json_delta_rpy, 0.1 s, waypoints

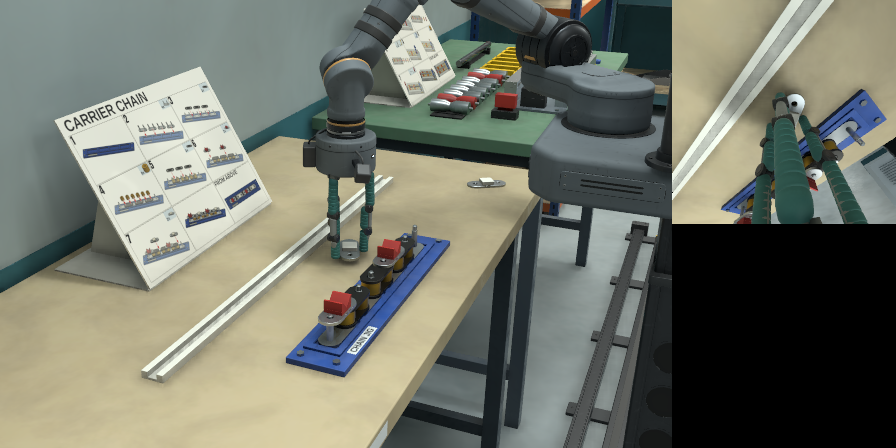R 450 218 872, 1 0 -100, -11 -99 0, 49. Base. Camera -81 1454 1471, 37 -84 -39, -91 -41 0

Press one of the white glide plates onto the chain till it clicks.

{"arm": {"position": {"x": -35.1, "y": -10.4, "z": 48.9}, "rotation": {"roll": 0.1, "pitch": -0.2, "yaw": -9.8}, "grip": 0.31}, "base": {"forward": 0.0, "left": -0.4, "turn_left": 0.0}}
